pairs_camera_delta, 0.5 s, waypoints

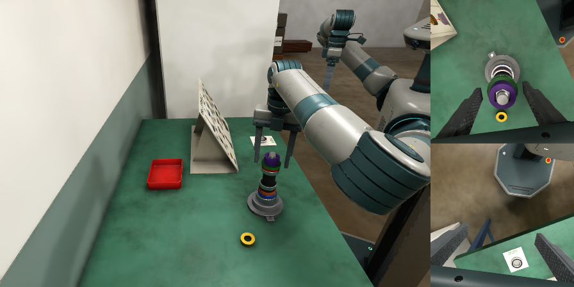R 473 -239 1081, -1 86 51, -43 46 -78, 128. L 170 51 765, -2 86 51, 95 16 -25, 77. Base. Camera 616, 1 -86 -51

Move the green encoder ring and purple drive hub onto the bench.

R: position x=+0 y=+0 z=+0 | L: position x=+0 y=+3 z=+1 rotation rx=+0.0 ry=+0.4 rz=+0.2 | base forward=+1 left=+0 turn_left=+0.0
